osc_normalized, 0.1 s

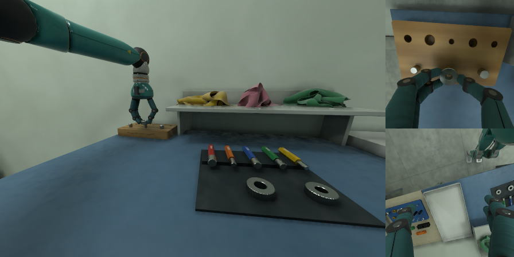R 332 -464 1255, 0 0 -100, 0 100 0, 126, tips 0 -75 146, 12 74 147, -12 74 147. L 592 440 918, 0 1 -100, 21 -98 -1, 26, tips 0 21 145, 12 -23 147, -12 -20 146. Base. Head 24 14. Camera 188 38 1017, 88 40 -25, 41 -91 0

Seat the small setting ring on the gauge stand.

[0.000, 0.000, 0.000, 0.000, 0.000, 0.000, -1.00, 0.000, 0.000, 0.000, 0.000, 0.000, 0.000, 0.000, 0.000, 0.000, 0.008, -0.004, -0.006, 0.000, 0.000, 0.000, 0.83, 0.000, 0.000, 0.000, 0.000, 0.000, 0.000, 0.000, 0.000, 0.000, 0.000, 0.000, 0.000, 0.000, 0.000]
